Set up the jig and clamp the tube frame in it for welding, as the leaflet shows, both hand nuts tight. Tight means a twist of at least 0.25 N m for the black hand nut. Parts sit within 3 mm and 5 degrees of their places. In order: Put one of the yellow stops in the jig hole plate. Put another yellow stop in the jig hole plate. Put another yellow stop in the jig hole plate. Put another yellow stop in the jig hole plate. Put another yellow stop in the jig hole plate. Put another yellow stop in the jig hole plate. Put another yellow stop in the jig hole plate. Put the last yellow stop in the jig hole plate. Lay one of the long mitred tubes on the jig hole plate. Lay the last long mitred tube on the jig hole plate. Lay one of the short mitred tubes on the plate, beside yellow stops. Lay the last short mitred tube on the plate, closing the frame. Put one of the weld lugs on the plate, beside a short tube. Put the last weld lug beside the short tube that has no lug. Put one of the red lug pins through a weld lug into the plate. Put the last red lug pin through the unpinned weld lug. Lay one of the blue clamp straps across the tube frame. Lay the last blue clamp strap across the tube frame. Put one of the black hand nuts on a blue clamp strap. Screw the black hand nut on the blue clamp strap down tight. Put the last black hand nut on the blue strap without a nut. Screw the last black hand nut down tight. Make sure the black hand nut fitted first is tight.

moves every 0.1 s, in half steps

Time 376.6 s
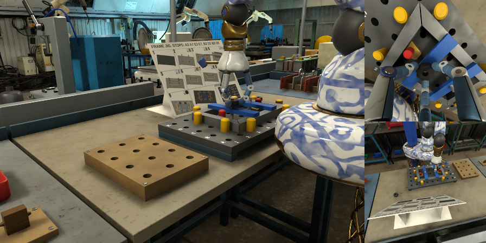C516 R537551462500600500565500576032t500476646i520512646m479512646e563421420

R501500499500602500500
R500500497500604500500
R500500497500602500500
R500500497500602500500
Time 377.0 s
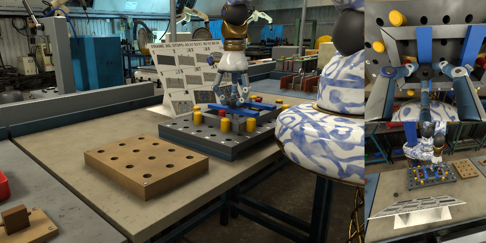C516 R535551462500600500599500512032t500476646i520512646m479512646e560422417

R500500497500602500500
R500500497500602500500
R500500497500590500500
R500502497500574500500
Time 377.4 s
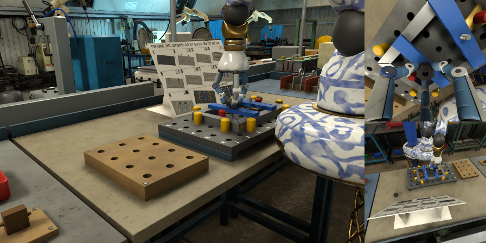C516 R535551463499600500583501445032t500476646i520512646m479512646e555424413

R500500497500556500500
R500500497500540500500
R498500496500520500500
hold
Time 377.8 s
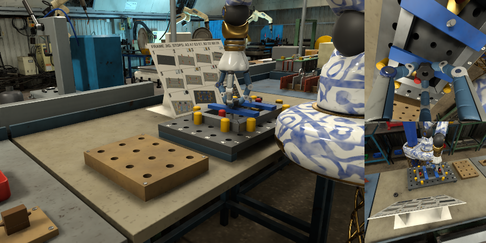C516 R535551463499600501563501422032t500476646i520512646m479512646e553425411

R498500496499500499500
hold
hold
R500500500500500500500
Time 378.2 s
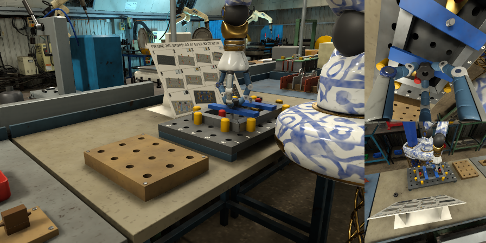C516 R535551463500600500562500422032t500476646i520512646m479512646e553426410

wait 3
Rt500516493i479491489m520487488
R499500499t500507497i491496496m509494496
R498500496500498500500t500499500i500500501m500500501
Rt500499500i501500500m499500500
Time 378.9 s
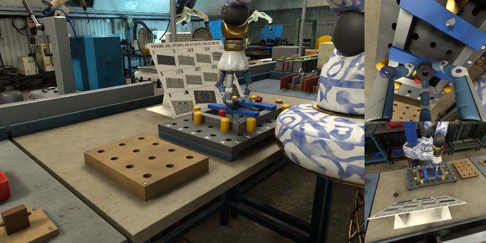C516 R535551463500600500562500422034t500474646i522512647m479512647e553426410

Rt500499500i501501500m498501500
Rt500499499i501501499
R500500500t500496500i503503500m496503500
Rt500490500i509506499m492505500
